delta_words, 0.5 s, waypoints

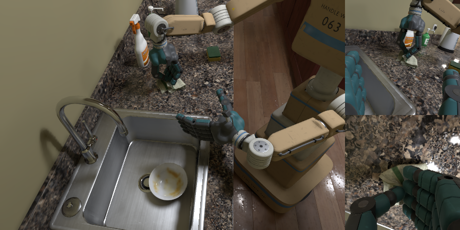R -83 714 834, 6 100 2, 92 -6 39, 0, tips 0 -8 176, 43 11 182, 14 11 182, -14 11 182, -43 11 182. L 64 659 567, -57 11 81, 78 -23 58, 156, tips 0 97 180, 43 -93 183, 14 -93 183, -14 -93 183, -43 -93 183. Camera 1650, -6 77 64, 100 8 0

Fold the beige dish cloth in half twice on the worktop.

R right 1 down 10 away 1 tipaway 1 tipright 2 open 1t500511495i500495498m500495498r500495498l500495498 L right 0
